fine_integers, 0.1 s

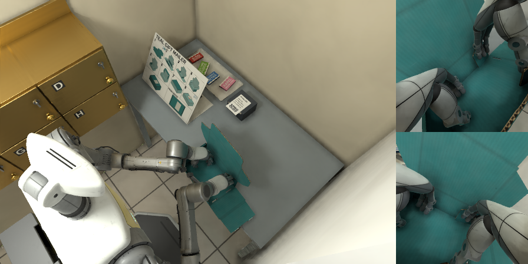R 489 -65 850, 5 12 -99, 98 -20 2, 94, tips 10 -3 134, 25 107 135, 7 106 135, -11 109 131. L 511 63 819, -1 -8 -100, -93 37 -2, 43, tips 14 -21 134, 24 -80 136, 7 -80 135, -11 -81 131. Base. Camera 184 -332 2146, 29 37 -89, 76 -64 -2
48944,-6458,84972,-23725,-19498,-1812,9387,974,-336,13416,2454,10712,13525,665,10629,13533,-1111,10862,13112,51143,6282,81882,17329,-25556,856,4272,1380,-2139,13387,2441,-8047,13564,651,-8014,13509,-1147,-8117,13109,0,0,0

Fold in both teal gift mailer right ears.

49113,-6811,85002,-23764,-19535,-1756,9708,973,-590,13369,2450,10682,13561,664,10849,13529,-1116,10923,13138,51031,6287,80544,17199,-25425,689,5857,1282,-1777,13429,2438,-8062,13566,751,-10414,13909,-1168,-8086,13105,14,-4,-1
